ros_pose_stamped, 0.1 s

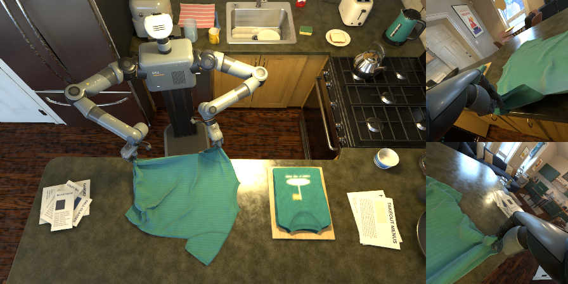R 488 -269 122, 3 -1 -100, 45 -89 2, 0, tips 17 42 123, 24 51 125, 6 45 124, -14 43 56. L 469 198 137, 19 0 -98, -90 -40 -17, 0, tips 11 -47 120, 22 -35 118, 6 -63 126, -13 -48 119. Base. Camera 1121 116 1459, -45 5 -89, 14 99 -1
right_pose: {position: {x: 0.4875, y: -0.2691, z: 0.1217}, orientation: {x: 0.973, y: 0.231, z: 0.013, w: 0.009}}
right_gripper: {position: 0.0000}
right_thumb: {thumb_x: 0.0169, thumb_y: 0.0422, thumb_z: 0.1233}
right_index: {index_x: 0.0238, index_y: 0.0511, index_z: 0.1251}
right_middle: {middle_x: 0.0056, middle_y: 0.0454, middle_z: 0.1237}
right_ring: {ring_x: -0.0135, ring_y: 0.0427, ring_z: 0.0564}
left_pose: {position: {x: 0.4694, y: 0.1982, z: 0.1366}, orientation: {x: -0.832, y: 0.547, z: -0.080, w: 0.050}}
left_gripper: {position: 0.0000}
left_thumb: {thumb_x: 0.0112, thumb_y: -0.0475, thumb_z: 0.1200}
left_index: {index_x: 0.0225, index_y: -0.0347, index_z: 0.1179}
left_middle: {middle_x: 0.0056, middle_y: -0.0634, middle_z: 0.1264}
left_ring: {ring_x: -0.0127, ring_y: -0.0483, ring_z: 0.1185}
base: {forward: 0.0000, left: 0.0000, turn_left: 0.000}

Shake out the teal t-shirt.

right_pose: {position: {x: 0.4837, y: -0.2710, z: 0.1215}, orientation: {x: 0.982, y: 0.191, z: 0.002, w: 0.003}}
right_thumb: {thumb_x: 0.0233, thumb_y: 0.0803, thumb_z: 0.1008}
right_index: {index_x: 0.0218, index_y: 0.0284, index_z: 0.1143}
right_middle: {middle_x: 0.0056, middle_y: 0.0285, middle_z: 0.1118}
right_ring: {ring_x: -0.0134, ring_y: 0.0422, ring_z: 0.0568}
left_pose: {position: {x: 0.4677, y: 0.1978, z: 0.1362}, orientation: {x: -0.838, y: 0.539, z: -0.076, w: 0.047}}
left_thumb: {thumb_x: 0.0215, thumb_y: -0.0769, thumb_z: 0.1023}
left_index: {index_x: 0.0217, index_y: -0.0252, index_z: 0.1119}
left_middle: {middle_x: 0.0056, middle_y: -0.0459, middle_z: 0.1188}
left_ring: {ring_x: -0.0130, ring_y: -0.0480, ring_z: 0.1184}
base: {forward: -0.0001, left: 0.0000, turn_left: 0.000}
